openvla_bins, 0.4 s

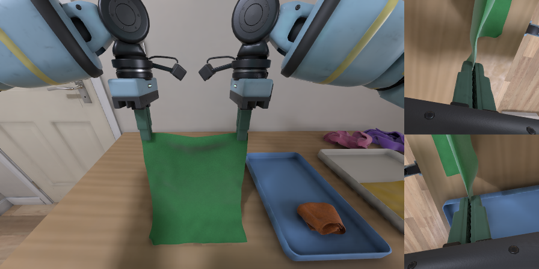R 91 -1 314, 0 91 41, -1 -41 91, 2. L -130 -1 315, 0 91 41, 1 41 -91, 2. Base. Head 0 32. Camera 1175, 0 -85 -53

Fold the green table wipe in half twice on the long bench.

127 136 168 132 128 128 2 128 136 167 132 128 128 2 128 128 128 128 128
